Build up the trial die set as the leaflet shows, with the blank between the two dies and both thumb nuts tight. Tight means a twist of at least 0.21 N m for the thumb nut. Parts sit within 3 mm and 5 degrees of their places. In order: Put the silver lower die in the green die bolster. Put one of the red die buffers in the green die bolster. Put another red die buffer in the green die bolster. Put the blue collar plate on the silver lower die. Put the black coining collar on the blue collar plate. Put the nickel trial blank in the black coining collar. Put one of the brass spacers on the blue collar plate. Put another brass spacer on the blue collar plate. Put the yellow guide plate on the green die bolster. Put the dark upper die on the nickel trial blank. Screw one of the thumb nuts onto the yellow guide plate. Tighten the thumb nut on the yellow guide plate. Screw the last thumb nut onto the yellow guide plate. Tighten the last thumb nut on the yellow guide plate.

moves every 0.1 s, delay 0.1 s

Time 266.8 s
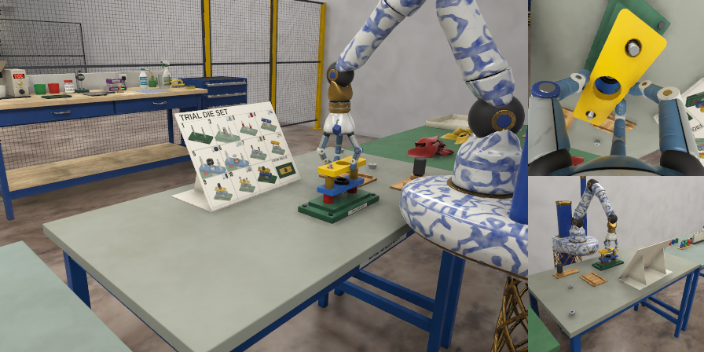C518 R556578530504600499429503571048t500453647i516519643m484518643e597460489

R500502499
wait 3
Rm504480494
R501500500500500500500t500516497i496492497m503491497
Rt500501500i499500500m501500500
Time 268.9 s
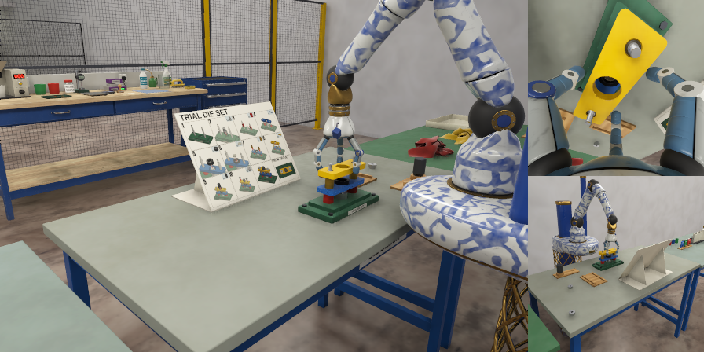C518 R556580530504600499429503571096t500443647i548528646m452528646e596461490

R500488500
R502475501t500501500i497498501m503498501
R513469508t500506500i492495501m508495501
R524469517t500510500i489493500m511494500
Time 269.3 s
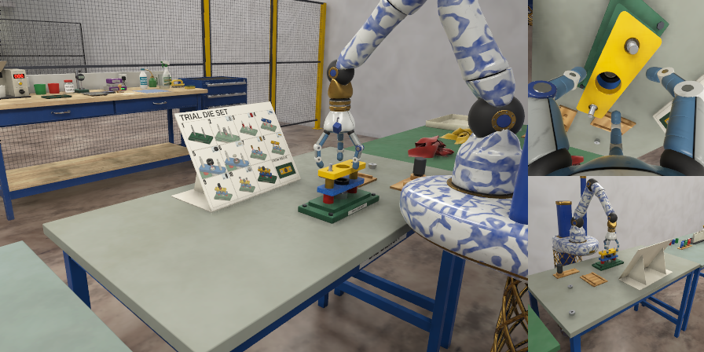C518 R556574530504600500429503570094t500445647i547528646m453528646e599459489

R534479524500500500500t500510500i490494500m510494500
R540490529500500500500t500510500i496497500m504497500
R542498530t500505500i496498500m504498500
R542502530500500500500t500501500i498499500m502499500
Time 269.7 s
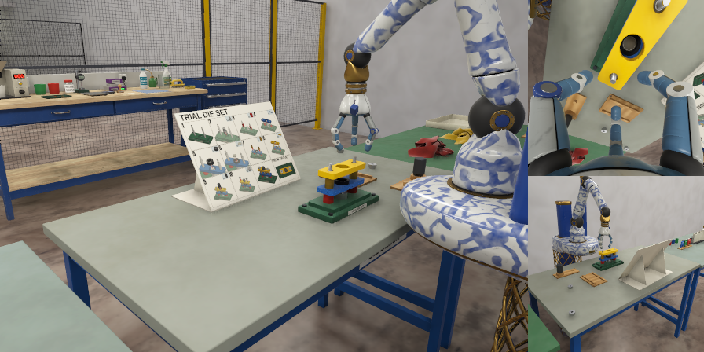C518 R570565540503600500429502570070t500456647i537521647m463521647e610455490

R542504530t500506499i490494498m510494498
R543505530500500500500t500502500i499499500m501499500
R542506530
R541507530501500500500
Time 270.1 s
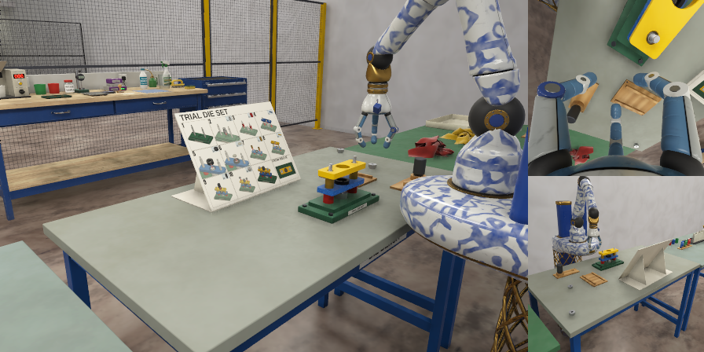C518 R589566554502600499429502570057t500461646i531518646m469518646e614455495

R541508529
R542508529500501500500
R542509530
R541510530501500500500e499511526
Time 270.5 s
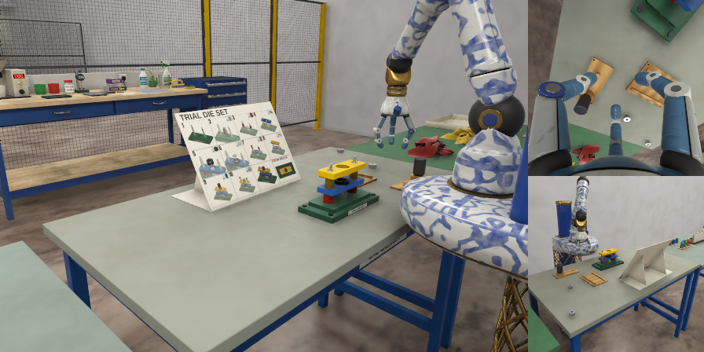C518 R608570567501600499429501570063t500461647i534519647m466520647e614457504

R541510529501500501500e501512527
R541510529
R540512529
R537513527501500500500
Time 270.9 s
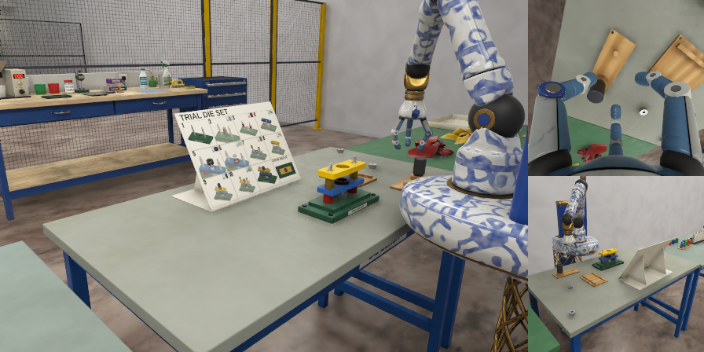C518 R626574580500600499429501571063t500461647i534520647m466520647e615463517

R529514520
R519513513
R509508506
hold
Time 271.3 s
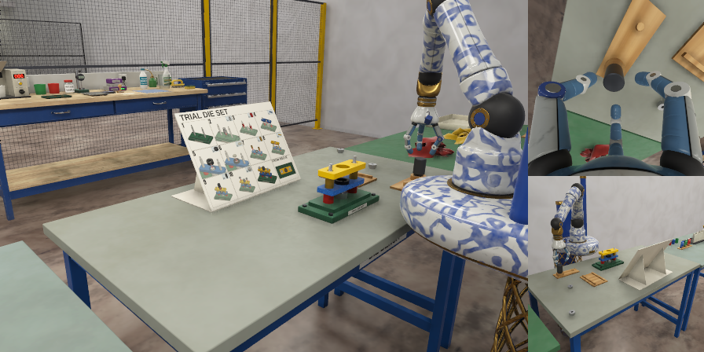C518 R639580589500600499429500570063t500461647i534520647m465520647e619469528

hold
hold
R499510501
R499521501
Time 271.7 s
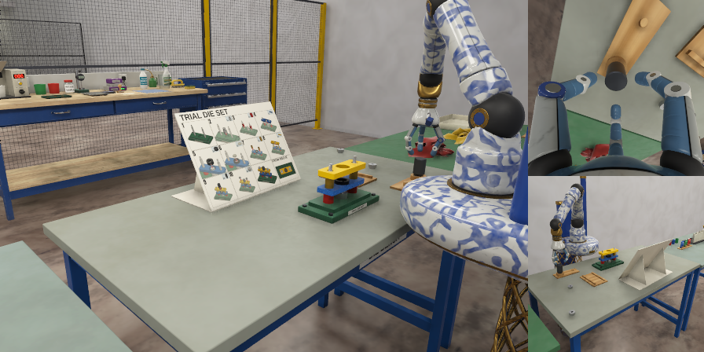C518 R640581590500600500429500571063t500461647i534520647m465520647e619469528

R499522501
R500518500
R500510499
hold
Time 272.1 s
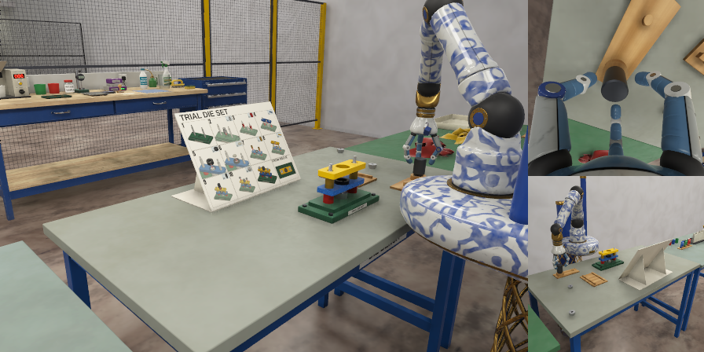C518 R640590590500600500429500571063t500461647i534519647m465520647e619473533

R500499500
Rt500503500i497499500m503499500
Rt500509500i492496500m508496500
Rt500512500i489494500m511494500
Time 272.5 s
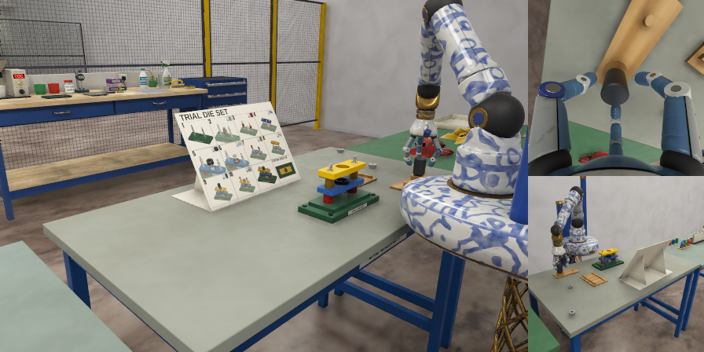C518 R639591590500600500429500571062t500461647i534519647m466520647e619473533

Rt500513500i489494500m511494500
Rt500505500i496497500m505497500
Rt500505498i494497498m506496498
Rt500509495i489493494m511493494
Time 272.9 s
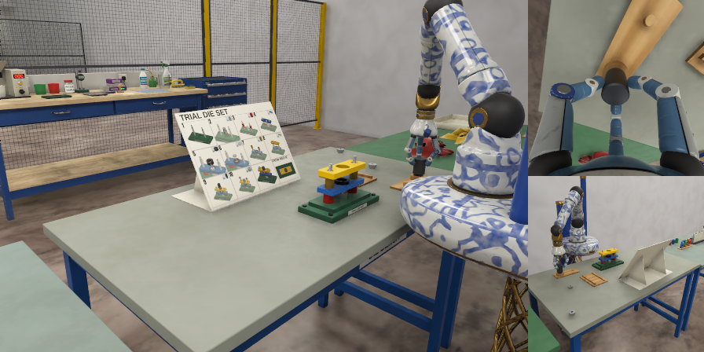C518 R640591590500600500429500571038t500473647i523514647m477514647e619473533

Rt500516493i482489490m518489490
hold
hold
Ri484491492m516491492
hold
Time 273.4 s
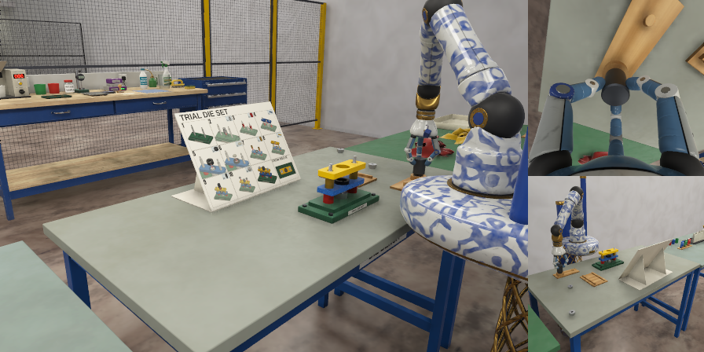C518 R640591590500600500429500571034t500474646i521512645m479512645e619473533

hold
R500498501
hold
R500498500
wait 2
R499485499
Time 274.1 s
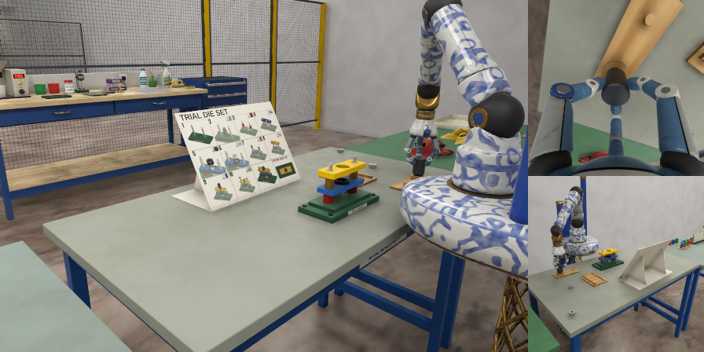C518 R639591590500600500429500571034t500474646i521513645m479513645e619473534

R495472496
R483468486
R470467476
R463470471i485489492m516490492
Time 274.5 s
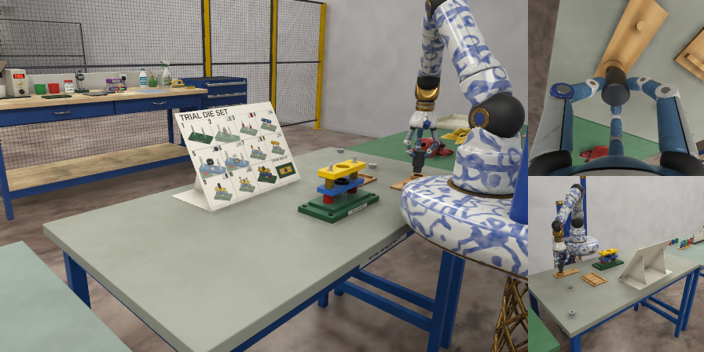C518 R636582588500600500429500571034t500474646i521513645m479513645e618468527

R461473470e491481462
R461476470
R460477469
R460477468
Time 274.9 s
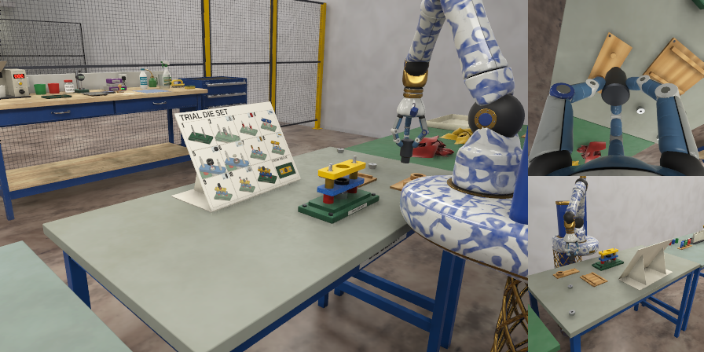C518 R619570575500600501429499571034t500474646i521512645m479513645e615459509

R460477469
R460478469
R460479468
R459480469
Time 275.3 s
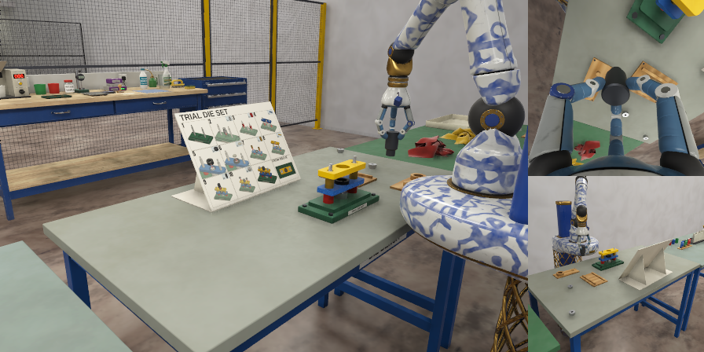C518 R602561561500600500429500571034t500474646i521512645m479513645e619453495

R459480469500500500500
R459482468
R458483468i484490492m515489492
R457486468
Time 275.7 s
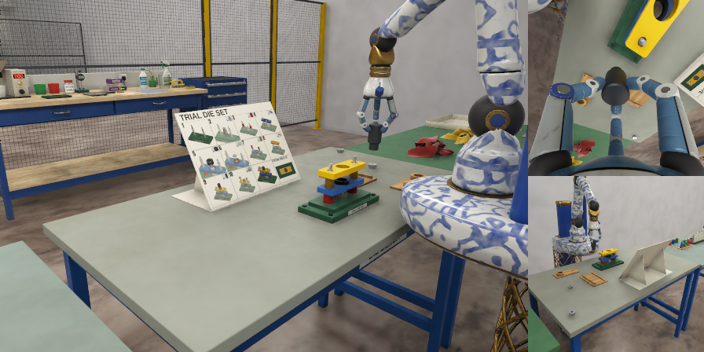C518 R584553547500600501429500571034t500474646i522512645m479513645e624452487

R458491468
R460502469
R465514472
R477521482
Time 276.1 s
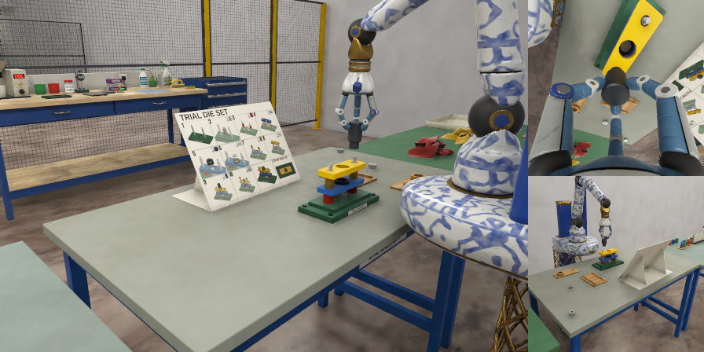C518 R563552531501600500429500571034t500474646i521512645m479512645e618452486

R490522492
R498513498
hold
hold
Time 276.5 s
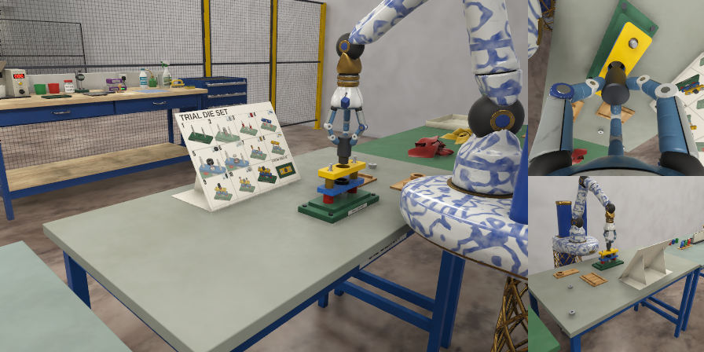C518 R559560528500600500429500571034t500474646i521512645m479512645e613453486

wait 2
R500498500
hold
R500499500
hold
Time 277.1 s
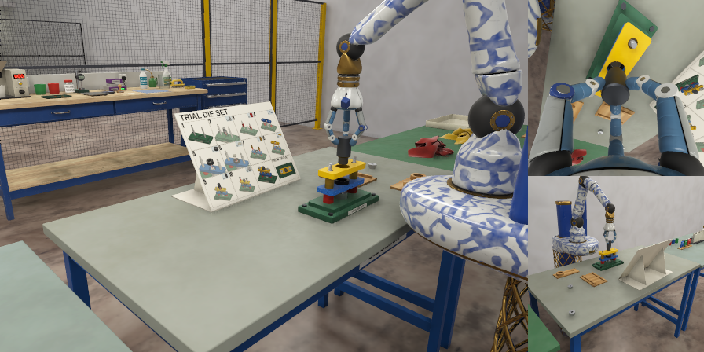C518 R559560528500600500429500571034t500474646i521512645m479512645e614453486

hold
hold
R500505499
R500513498
R500516499
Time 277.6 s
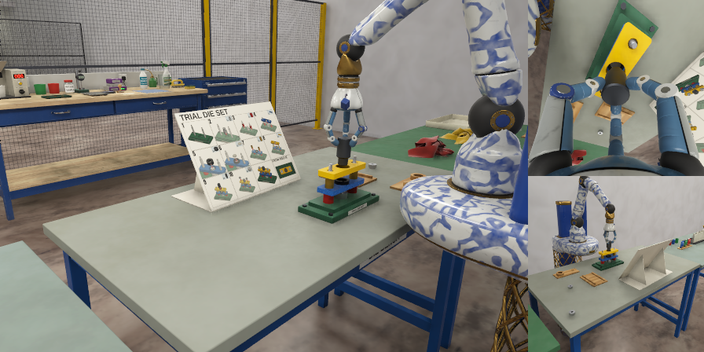C518 R559562528500600500429500571034t500474646i521512645m479512645e611454487

R500515500
R501513500
R501512500
R501511499
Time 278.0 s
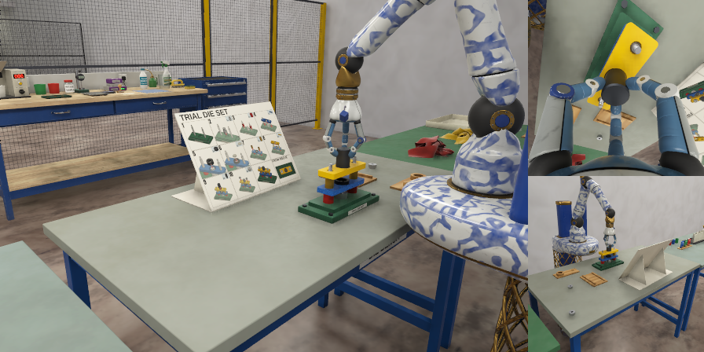C518 R559569528500600500429500571034t500474646i521512645m479512645e608455488

R500509499
R500505499
hold
hold
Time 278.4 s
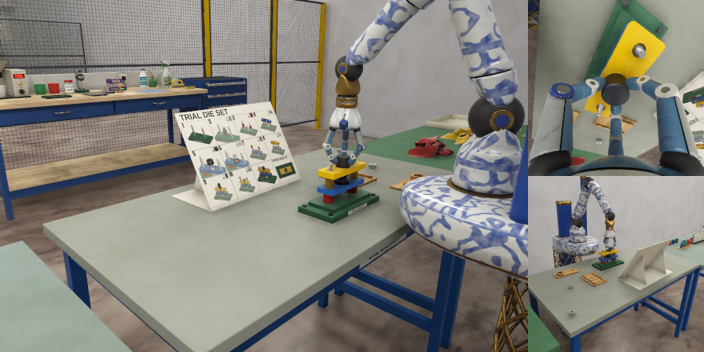C518 R559574528500600500429500571034t500474646i521512645m479512645e605456489

hold
hold
Ri485491493m514489493
R501499500t500507497i493496497m507495497
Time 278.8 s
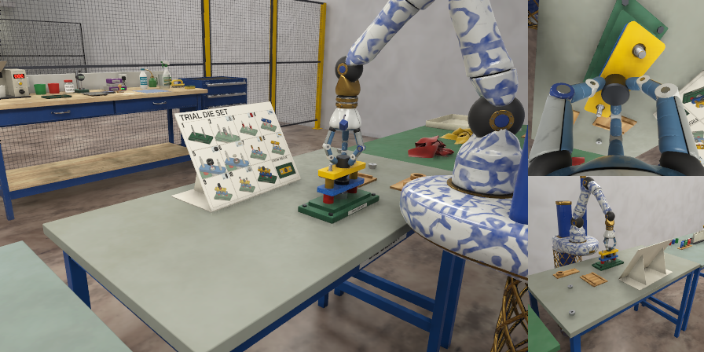C518 R559574528500600500429500571034t500474646i521512645m479512645e605456489

Rt500499500i500499500m501500500
R500499499i501500500m499501500
Rt500498500i501500500m499501500
Rt500498500i502501500m499501500
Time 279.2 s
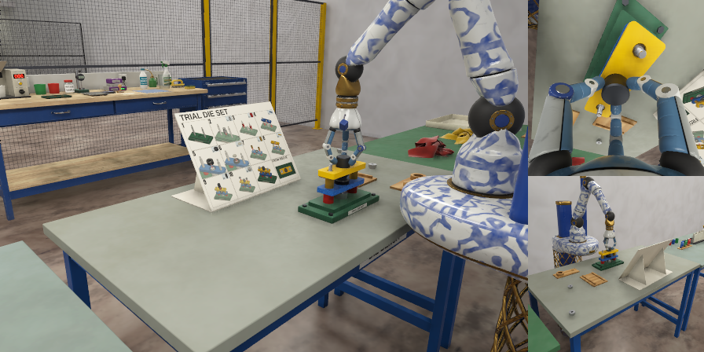C518 R559574528500600500429500571037t500473646i522513646m477513646e605456489

Rt500497500i503501500m498501500
Rt500493500i507504500m493503500
Rm492504500
Ri505503500m495503500
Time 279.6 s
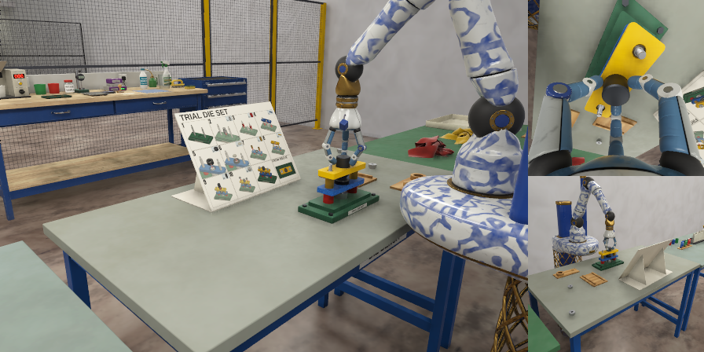C518 R559574528500600500429500571044t500469646i525514646m474515646e605456489

Ri503502501
hold
Rt500499501
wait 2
R500498500
R500487500
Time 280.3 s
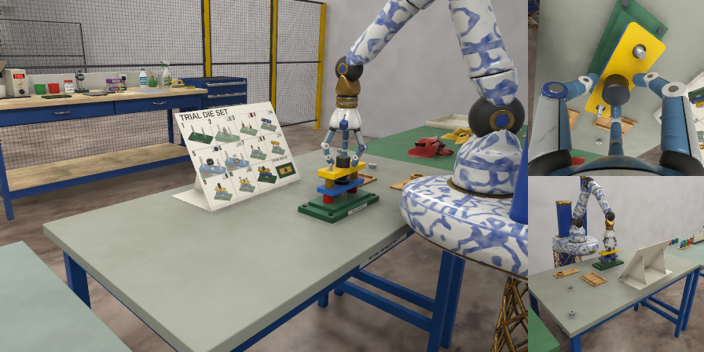C518 R559574528500600500429500571056t500464647i531518647m469518646e605456489

R501475503t500502500i498499500m501499501
R508470515500499499500t500505499i495497499m504497500
R515474529500499499500t500502499i499499500m501499500
R519487540500499500500
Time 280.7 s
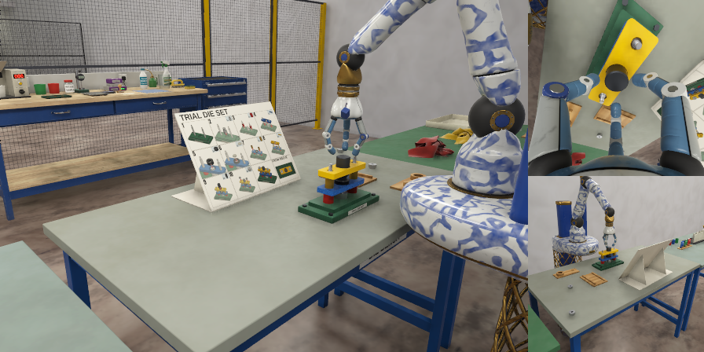C518 R561563532500600500429500570050t500467647i528517646m471516647e612454489

R522501546500498500500t500499500
R523509547500498499500e485508518
R524512547500498500500e484510521
R523514547501497500500
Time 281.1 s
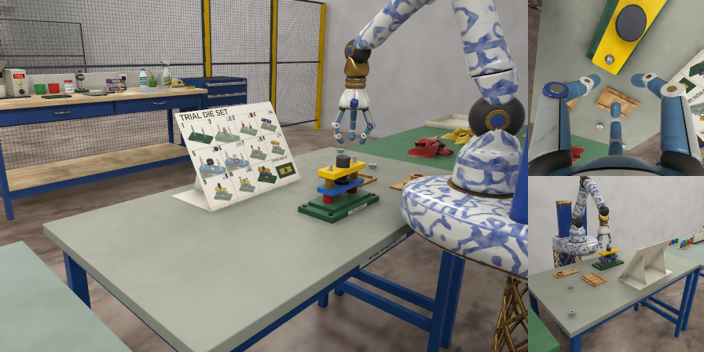C518 R570563549500600499427501568052t500466646i529517647m470517646e609456494

R523516547
R523517546501498500500
R523517546500498500500
R523517546500498500500
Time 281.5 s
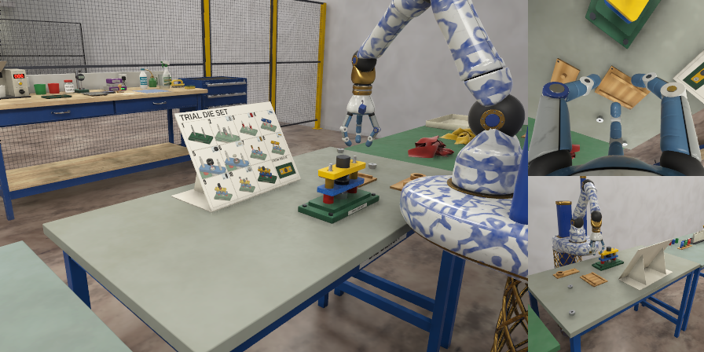C518 R581571573500600499424501565052t500466646i529517647m470517646e602464511

R522518545501498501500
R522518545501498501500
R523519545501498500500
R522520546501498500500
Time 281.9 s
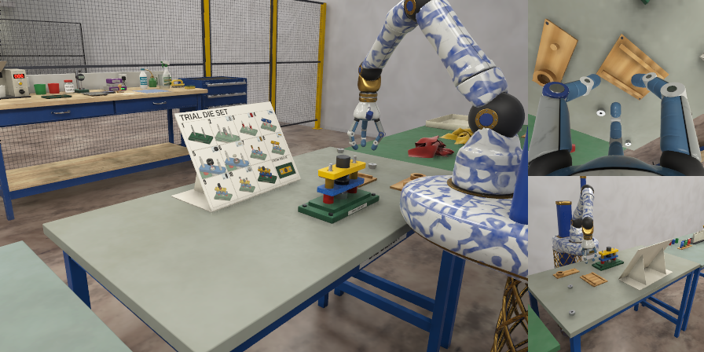C518 R590577590500600499422501563052t500466646i529517647m470517646e602471523

R521519545501498500500
R522520545501498500500
R522521545502498501500
R521522545502498501500
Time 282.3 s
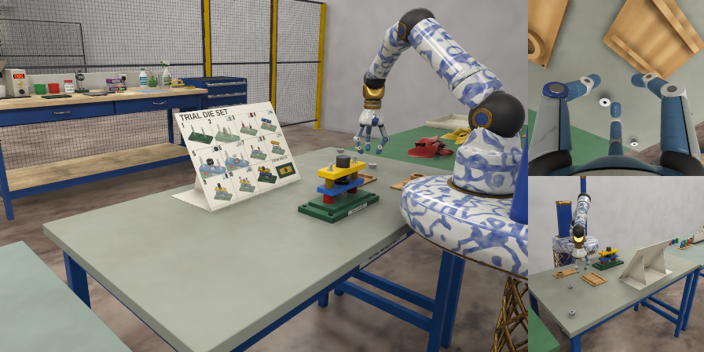C518 R600586610501600499420501560052t500466646i529517647m470517646e605485540

R520522542501498500500
R515521532
R510518520
R504510510
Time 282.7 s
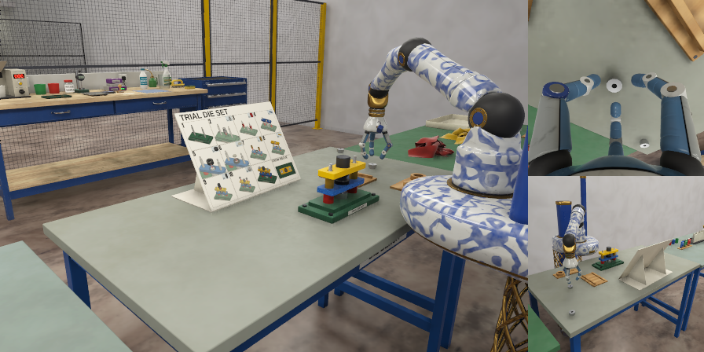C518 R609596628500600498419501558052t500466646i529517647m470517646e612503553

hold
hold
hold
R499507500501502500500
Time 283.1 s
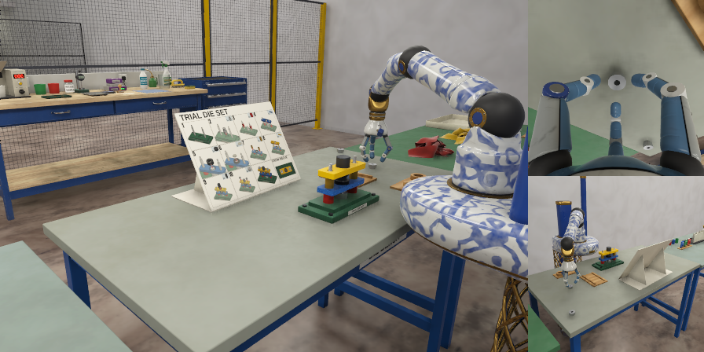C518 R610598630500600499419500558052t500466646i529517647m470517646e613507555

R498514500500504500500
R498516500500504500500
R499514500
R500508500
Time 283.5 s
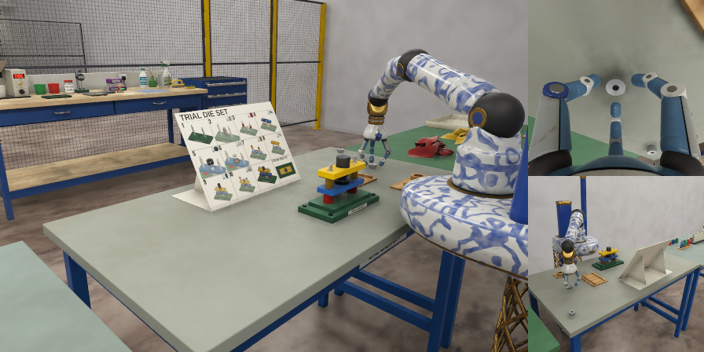C518 R609603630500600500421500562052t500466646i529517647m470517646e613510555

hold
hold
Rt500502500i498499500m502499500
Rt500508500i493496500m507496500
Rt500511500i490494500m510495500
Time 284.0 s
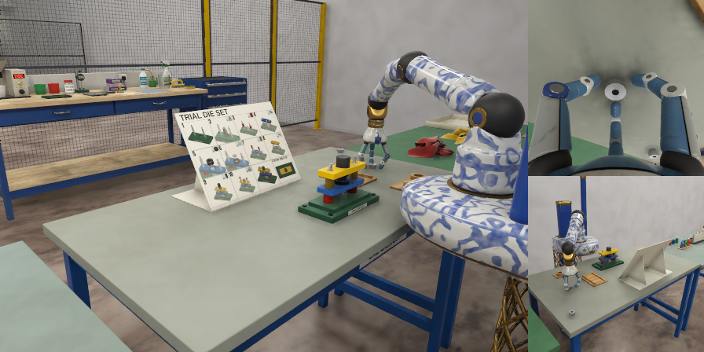C518 R609605630500600500422500562051t500467646i529517647m470517646e613511556

Rt500511500i490494500m510495500
Rt500505500i496498500m505498500
Rt500504499i494497498m505497498
Rt500507497i490494495m509495496
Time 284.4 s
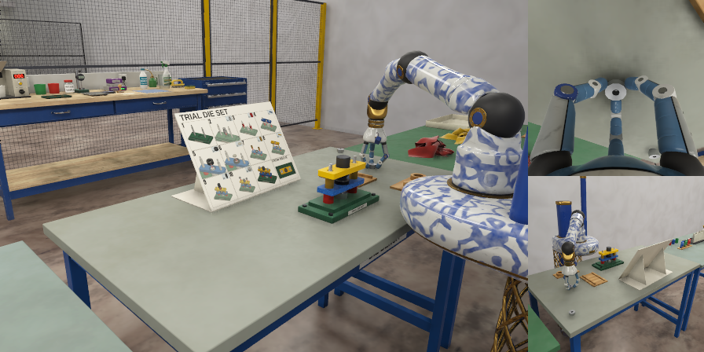C518 R609605630500600500422500562030t500478647i520511647m480512646e613511556

Rt500506498i492495496m507496497
Rt500506497i492495496m508496496
Rt500507497i491495496m508495496
hold
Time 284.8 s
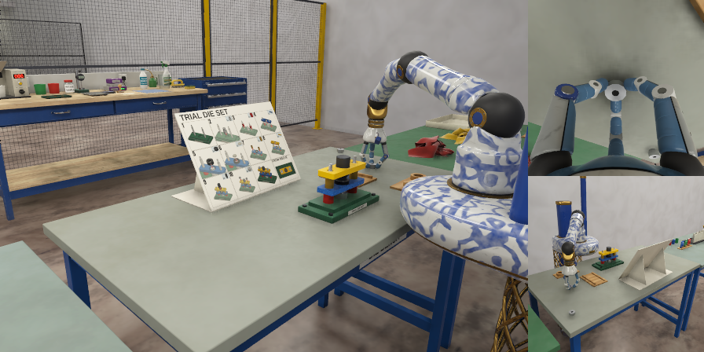C518 R609606630500600500422500562026t500479646i518511646m482511645e613511556

Ri491494496
hold
R500498499
R498490495
R496480490e492480491
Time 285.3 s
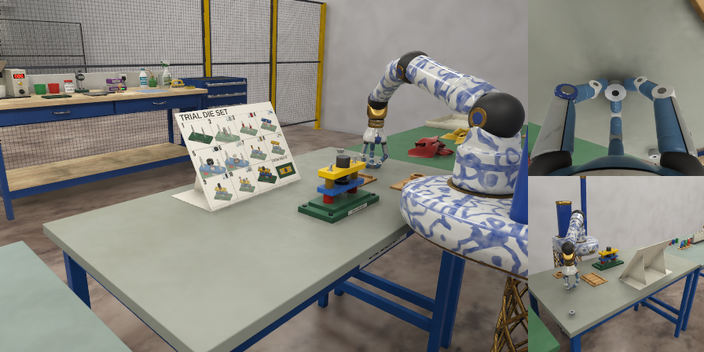C518 R609605630500600500422500562026t500479646i518510646m482510645e613510556

R490475478
R485474466500502500500i491494495m508495496
R482475459499503500500t500509496i489493494m510494495
R482476457499503500500t500510495i488492493m512493494
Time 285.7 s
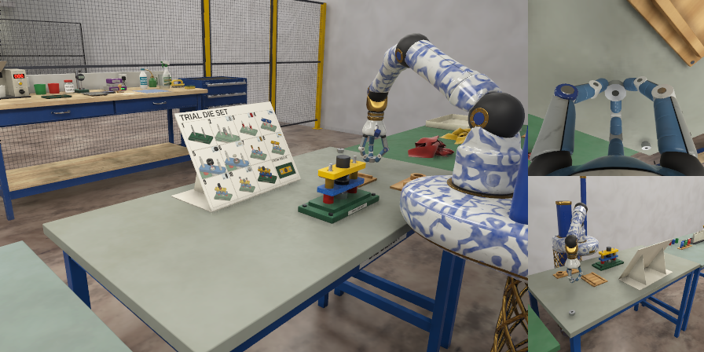C518 R605596621500600501422499563026t500479646i518510646m482510645e608496548

R482478457499502500500t500511495i487492493
R482479456499502500500
R481479456499503499500i488492494
R481480456499503499500
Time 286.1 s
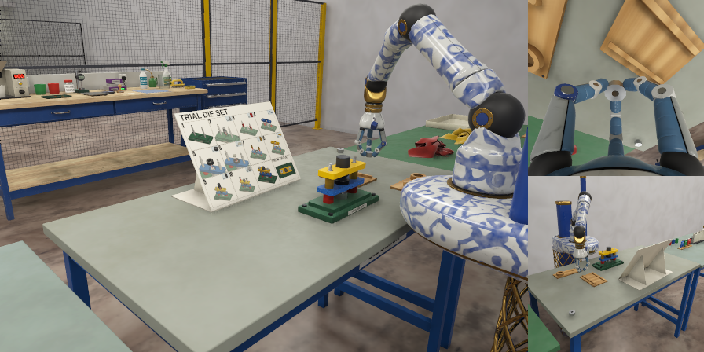C518 R597586602499600501425499566025t500479645i518510645m482510645e604479534

R481480457499503500500
R482480457499503500500
R481481456e499480464
R481481456499502499500
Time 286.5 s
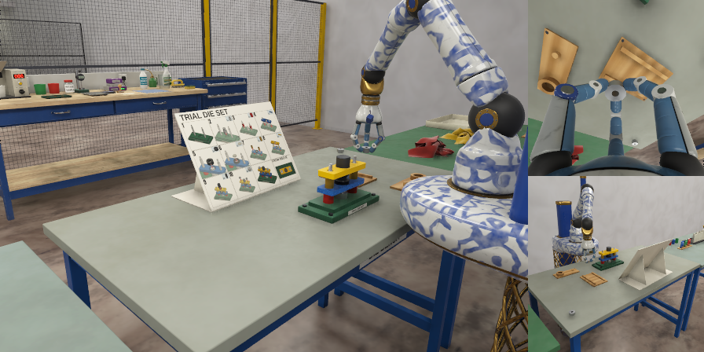C518 R588576581499600501428499570025t500479645i518510645m482510645e603465513

R481482456499503499500
R481483456499503500500
R481484456499503500500
R480485456499503500500
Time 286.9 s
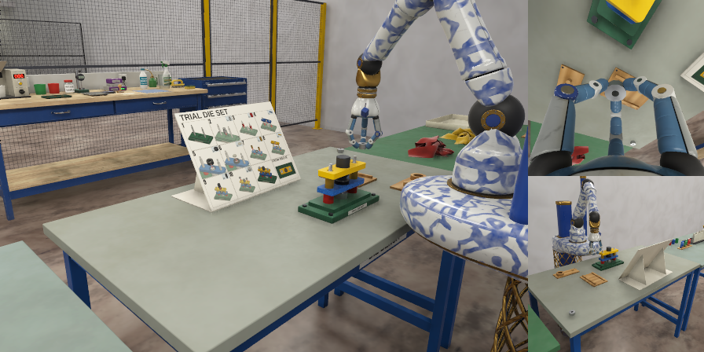C518 R581570563500600501431499572025t500479645i518510645m482510645e605459502

R480488455499503500500
R482492458
R486501469499501500500
R491509481
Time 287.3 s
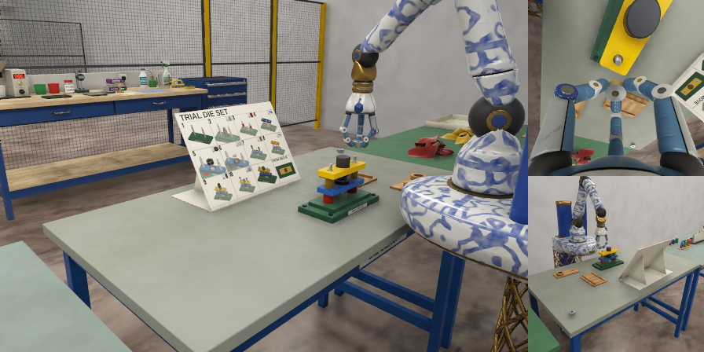C518 R572565544500600501433499575025t500479645i518510645m482510645e612454491

R496508491
hold
hold
hold
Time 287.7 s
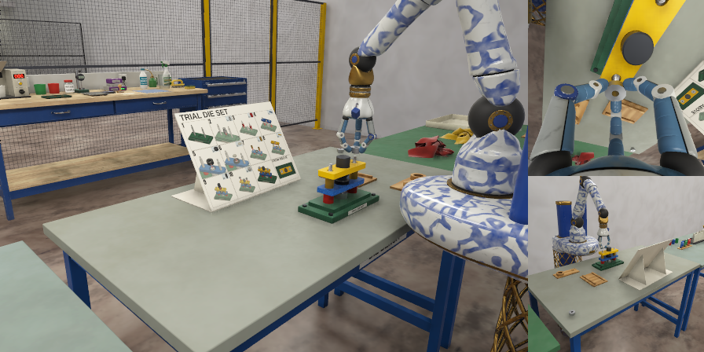C518 R570567539500600500434500575025t500479645i518510645m482510645e611454490

R500504501
R499508501
R499509500
R500508500
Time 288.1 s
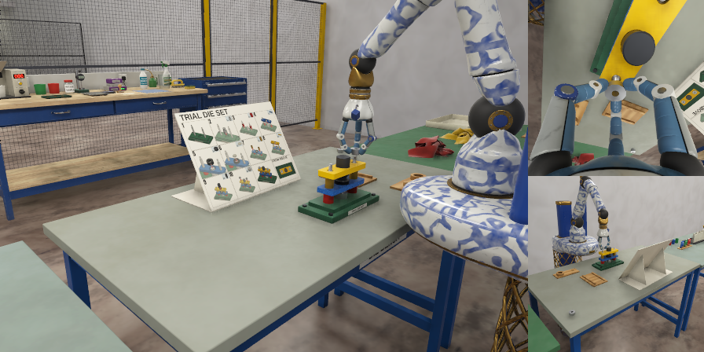C518 R570569539500600500434500575025t500479645i518510645m482510645e610455491

R500508500
R500508500
hold
R501501500
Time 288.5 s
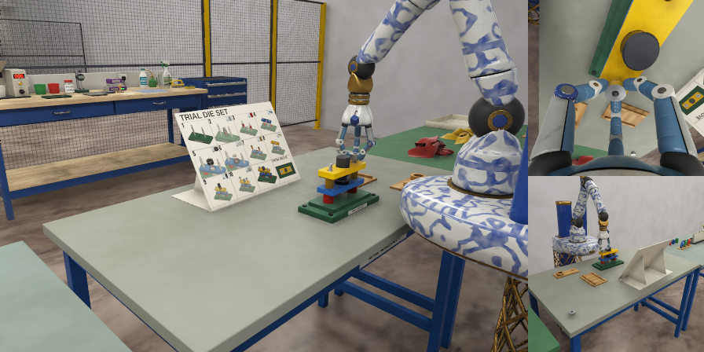C518 R570573539500600500434500575025t500479645i518510645m482510645e607456492

hold
Ri487493494m512492494
R500500500500504500500
R500500500500523500500
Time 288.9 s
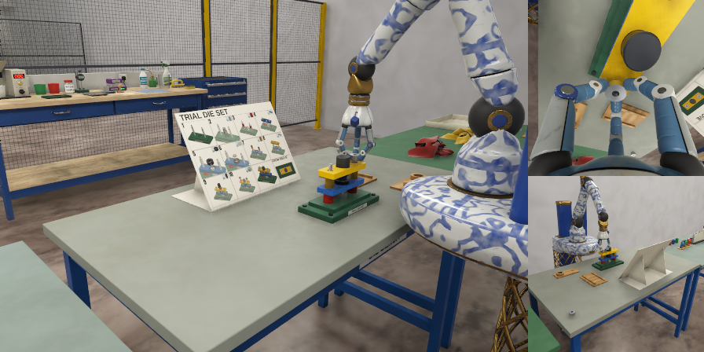C518 R570573539500600500434500575025t500480645i518510645m482511645e607456492

R499500500500543500500
R499500500500552500500
R499500500501553500500
R499500500501553500500e490502491
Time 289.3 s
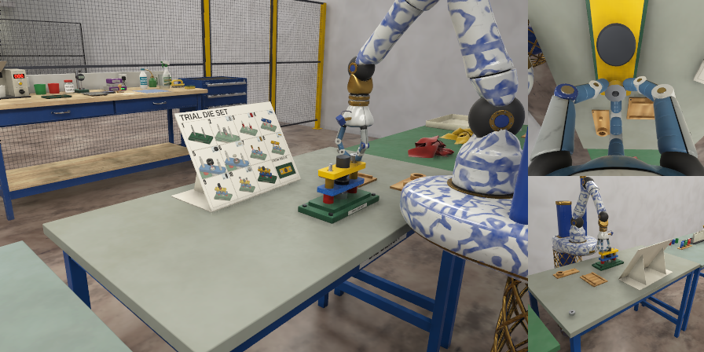C518 R570573539500600500482500598025t500480645i518510645m482511645e606456491

R499500500500554500500
R499500500500553500500
R499500500501553500500m513491493
R499500500501554500500
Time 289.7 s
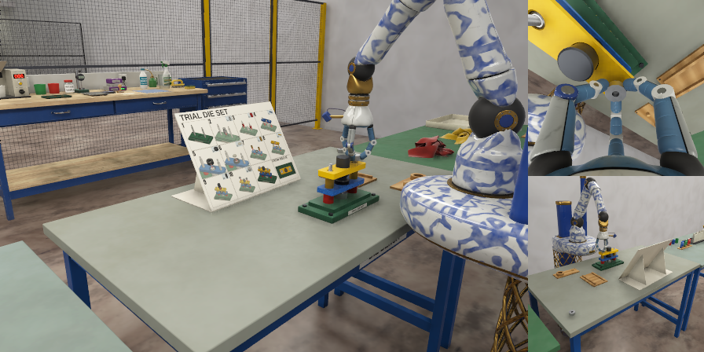C518 R570573539500600500568500574025t500480645i518510645m482511645e601458486

R499500501500554500500
R499500501500553500500
R499500501501553500500
R500500501501554500500
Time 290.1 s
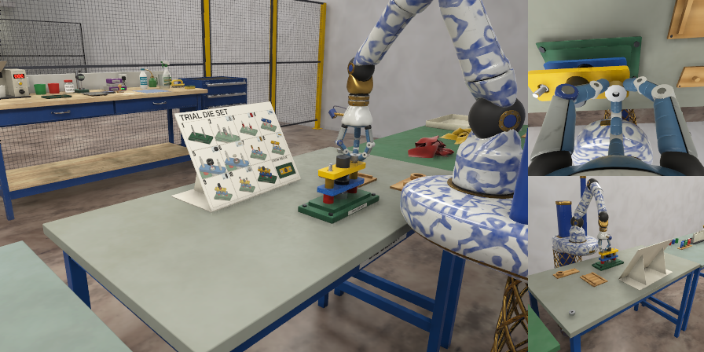C518 R570573540500600500599500511025t500480645i518510646m482511645e597459484

R500500501500550500500e483509487
R499500501500530500500
R499500500500510499500
hold
